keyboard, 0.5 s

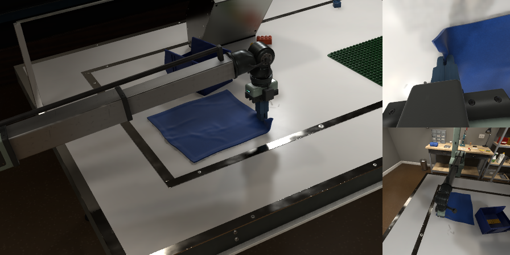R 149 958 1514, 0 100 0, -88 0 -48, 4. Camera 993, -5 54 84, 100 9 0

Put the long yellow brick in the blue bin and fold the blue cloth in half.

> a60 r91 s27 i2 l4 x4
